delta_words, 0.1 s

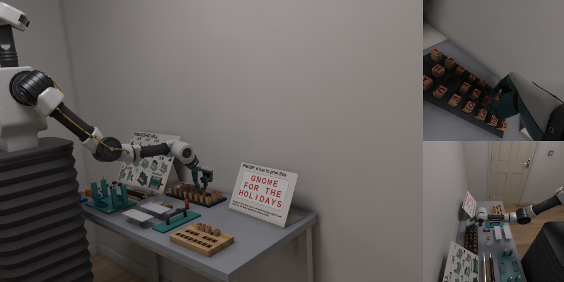R -88 534 1609, 0 100 0, 70 0 71, 10, tips 15 29 125, 15 65 126, 7 43 74, -10 40 66, -22 39 59. Base. Camera 595, -2 20 98, 100 8 0

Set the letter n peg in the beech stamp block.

R right 1 down 7 open 1t500499500i500500500m500500500r500500500l500500500 B500500500
